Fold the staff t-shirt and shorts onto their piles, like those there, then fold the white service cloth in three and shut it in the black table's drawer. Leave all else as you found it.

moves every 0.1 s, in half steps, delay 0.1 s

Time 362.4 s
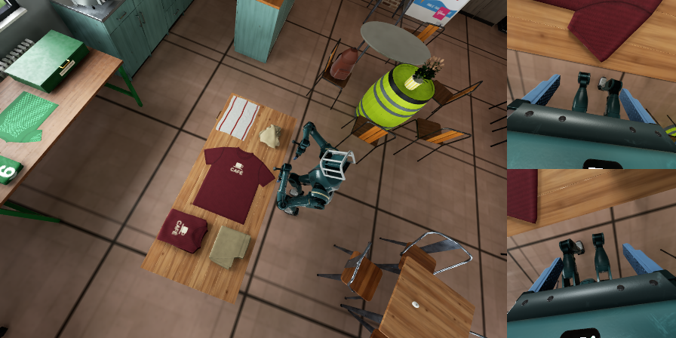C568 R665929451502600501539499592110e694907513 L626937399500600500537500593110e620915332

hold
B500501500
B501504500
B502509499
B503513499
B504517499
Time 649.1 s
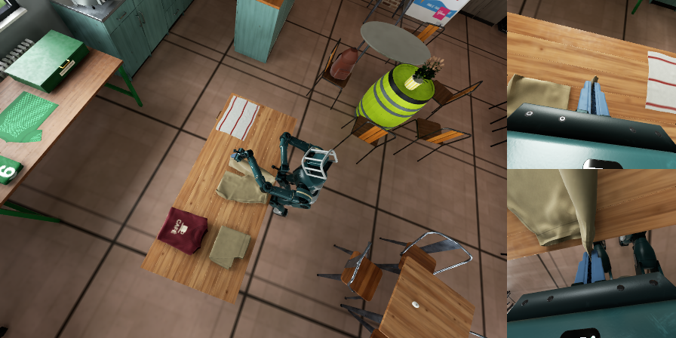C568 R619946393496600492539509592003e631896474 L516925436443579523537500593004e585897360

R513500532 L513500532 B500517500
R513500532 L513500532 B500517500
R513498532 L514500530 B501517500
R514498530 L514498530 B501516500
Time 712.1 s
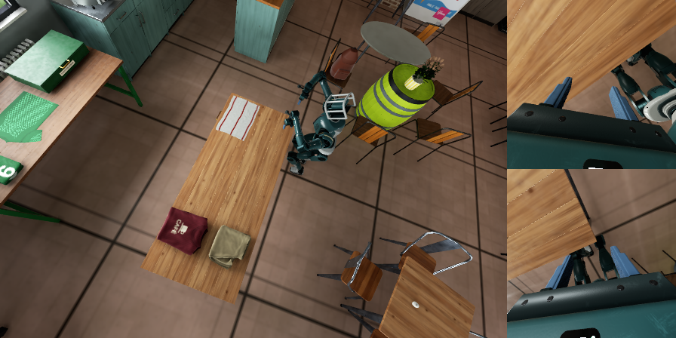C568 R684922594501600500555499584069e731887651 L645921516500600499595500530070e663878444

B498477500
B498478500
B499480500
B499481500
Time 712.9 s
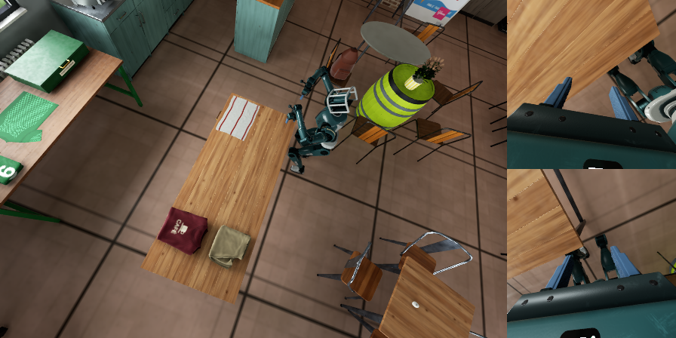C568 R692922611501600500555499584069e738887667 L653921533500600499595500530070e671878460

B499485500
B499486500
B499487500
B499487500
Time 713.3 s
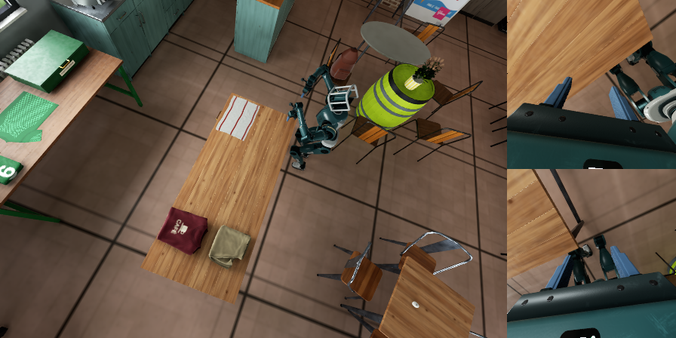C568 R695922617501600500555499584069e741887673 L656921539500600499595500530070e673878466

B499489500
B499490500
B499491500
B499492500
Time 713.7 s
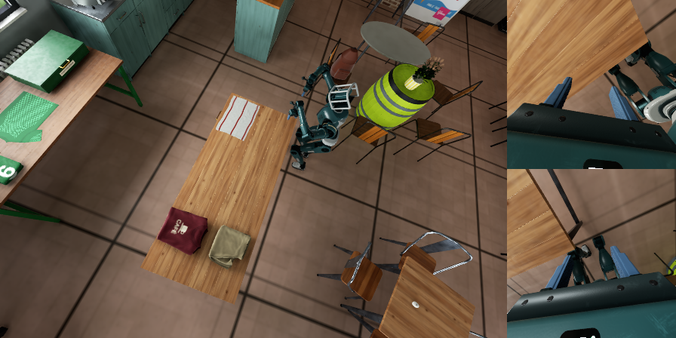C568 R697922621501600500555499584069e743887678 L658921543500600499595500530070e676878471

B500493499
B500494500
B500495500
B499496500
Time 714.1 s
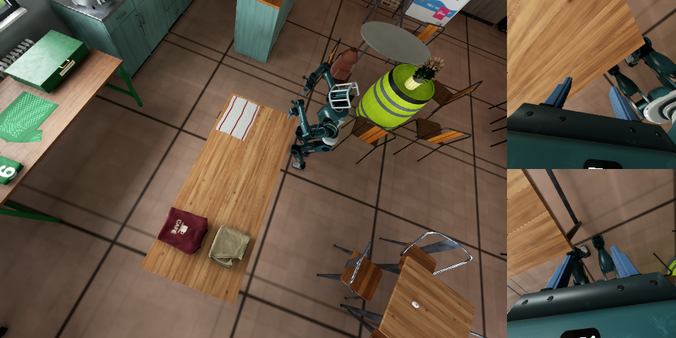C568 R698922624501600500555499584069e745887681 L659921546500600499595500530070e677878474

B500497500
hold
B500499500
B499498502
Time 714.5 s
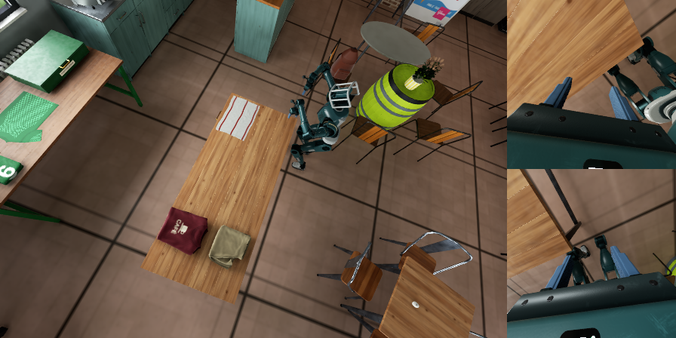C568 R698922625501600500555499584069e745887682 L660921547500600499595500530070e677878475

B500496506
B500494512
B500491517
B500488523
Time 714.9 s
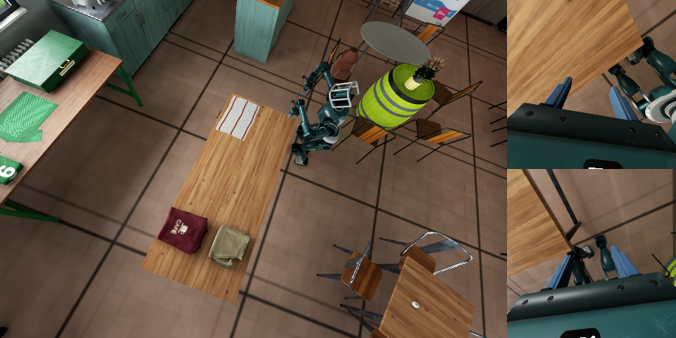C568 R697922625501600500553499585069e744887683 L661921546500600499594500533070e680878474

B500485528
B500482533
B500480537
B500478542
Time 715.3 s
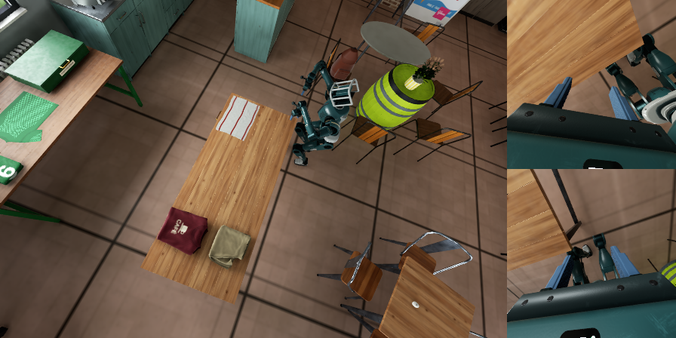C568 R694922625501600500545499589069e736887686 L665921542500600500591500541070e689878473

B500475547
B501473551
B501471555
B501469558
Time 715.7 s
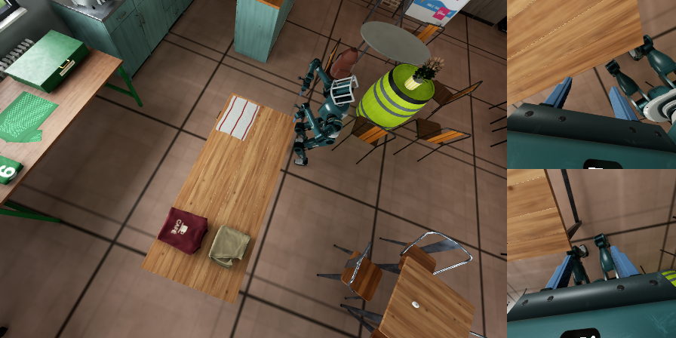C568 R689922623501600500531499595069e722887690 L672921538500600500584500554070e705878473

B501467561
B501466564
B501465567
B501463570
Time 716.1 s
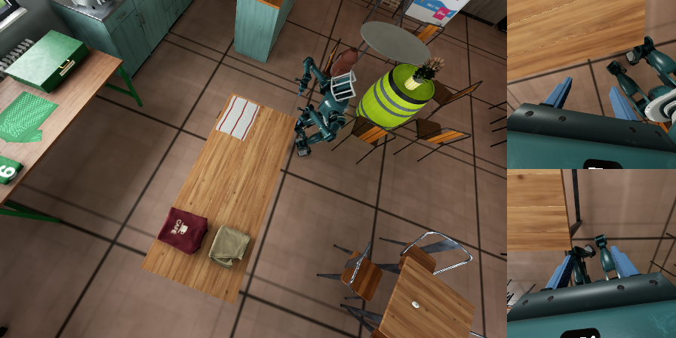C568 R683922621501600501515499599069e702887692 L680921534500600500574500567070e726878475

B502462571
B502461573
B502461574
B501461574
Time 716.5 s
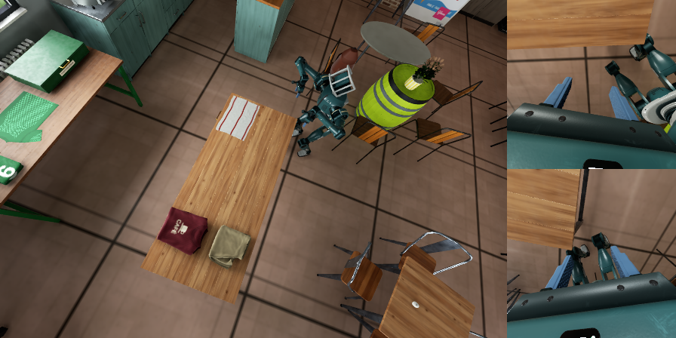C568 R675922616501600501491499600069e680887690 L694921530500600500556500583070e750878483

B502461575
B502460575
B502460574
B501461573
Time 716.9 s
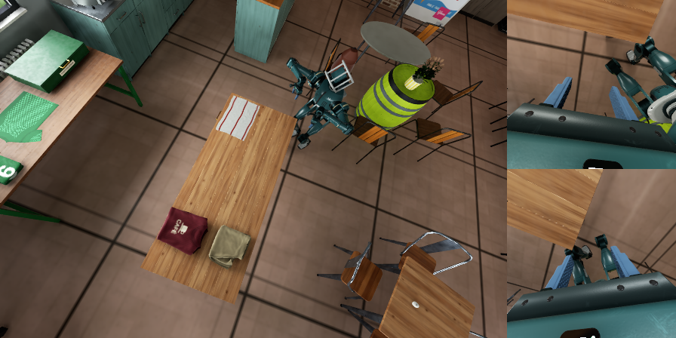C568 R670922609501600501469499595069e657887682 L707921530500600500536500593070e772878497

B501462572
B501463571
B502464569
B502465566
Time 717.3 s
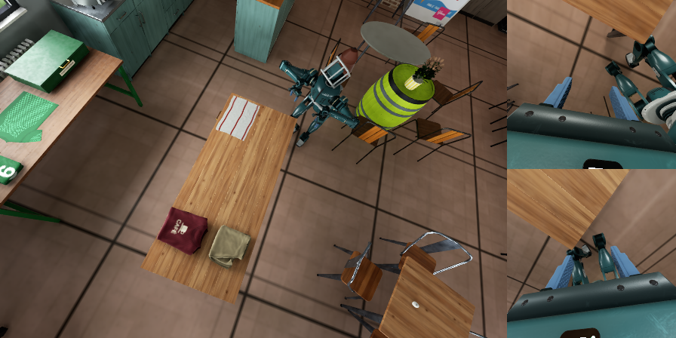C568 R666922602500600501449499586069e638887671 L719921533500600500514500599070e790878515

B501466564
B501468561
B501470557
B500472553
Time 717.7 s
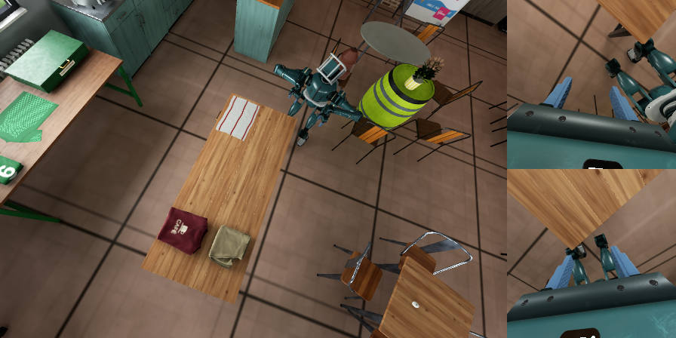C568 R664922595500600501434499575069e623887657 L729921537500600500495500600070e802878533

B500474549
B500476544
B500478540
B500481536
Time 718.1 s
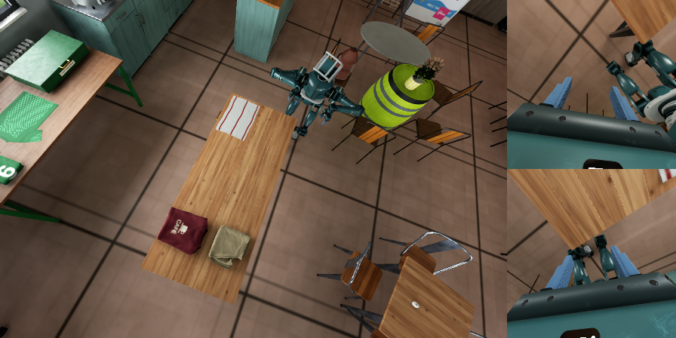C568 R663922590500600501423499564069e613887644 L736921542500600500481500598070e809878549

B500484531
B500487526
B500489521
B500492515
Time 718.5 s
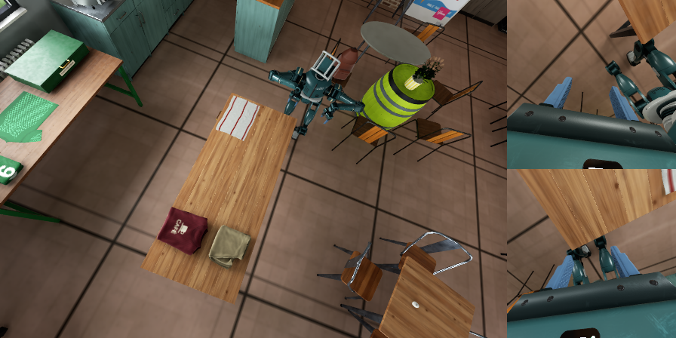C568 R663922586500600501418499557069e608887635 L740921545501600500472500596070e812878560

B500495510
hold
B501496501
B501491500
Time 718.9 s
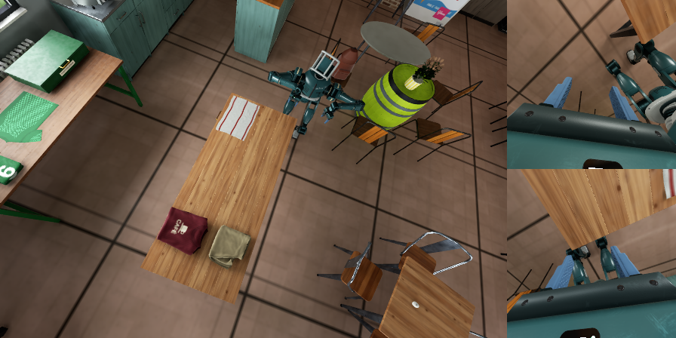C568 R663922585500600501417499555069e606887632 L741921546501600500470500595070e813878564

B502483500
B503476500
B504471500
B504469500
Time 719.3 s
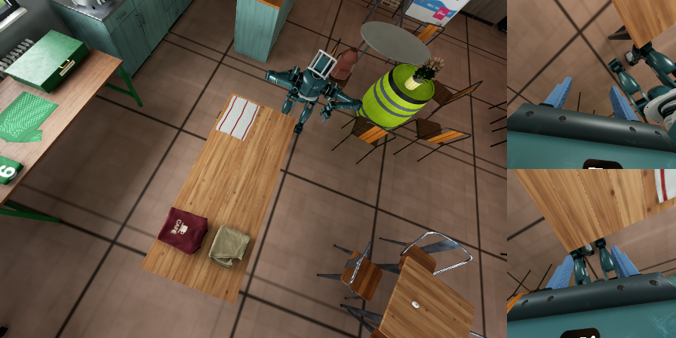C568 R655922587500600501417499555069e600887634 L733921548500600500470500595070e807878565

B505468500
B505469500
B504472500
B503477500
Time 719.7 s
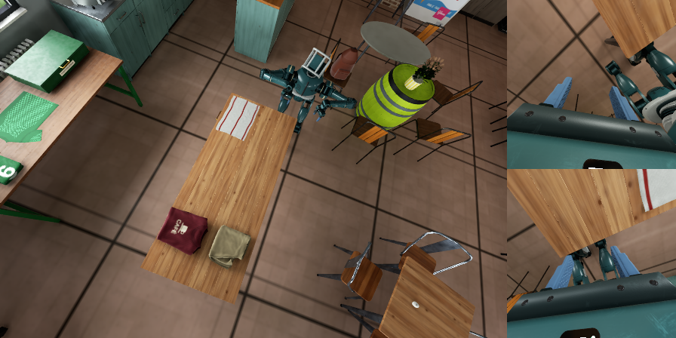C568 R641922590500600501417499555069e586887637 L720921551501600500470500595070e793878568

B502483500
B501491500
hold
B500500500
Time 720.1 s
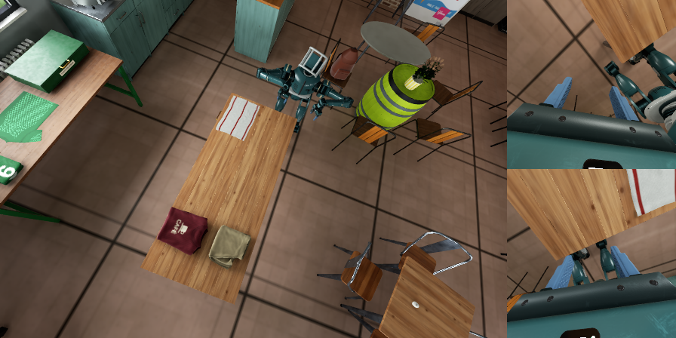C568 R635922592500600501417500555069e579887639 L713921553501600500470500595070e786878570

B500499500
B500497500
B501496500
B501495500
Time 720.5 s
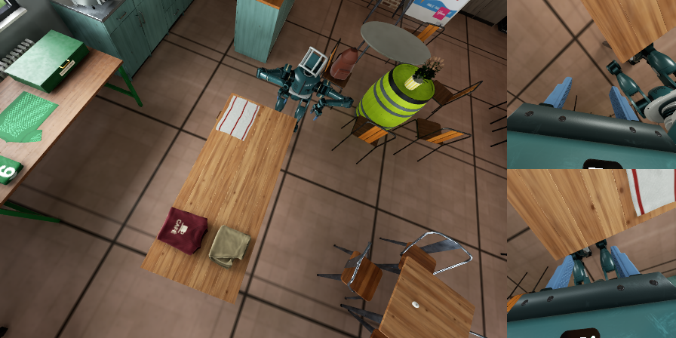C568 R635922592500600501417499555069e578887639 L713921553501600500470500595070e785878570

B501494500
B501494500
B501493500
B501493500
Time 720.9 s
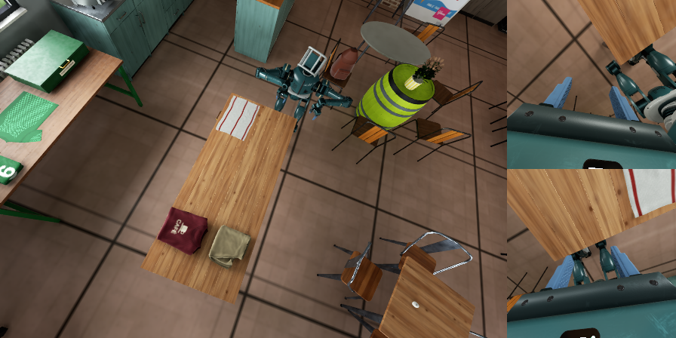C568 R632922592500600501417499555069e576887639 L710921553501600500470500595070e783878571

B501492500
B501491500
B501490500
B501490500
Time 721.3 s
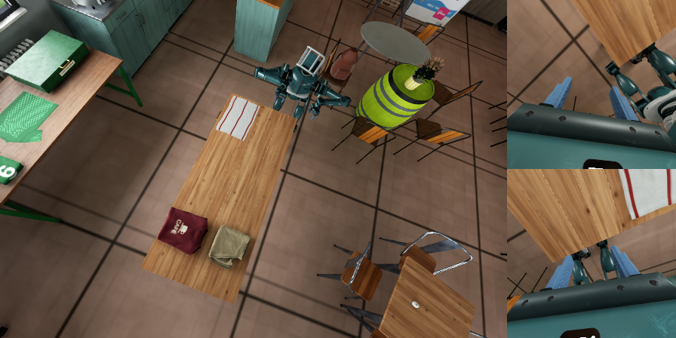C568 R629922593500600501417499555069e573887640 L707921554501600500470500595070e779878572

B501490500
B502490500
B502490500
B501490500
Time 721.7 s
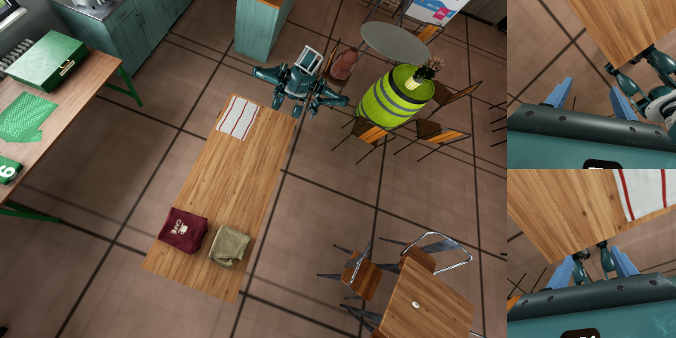C568 R624922594500600501417499555069e568887641 L703921555501600500470500595070e775878573

B501489500
B501489500
B502489500
B502490500
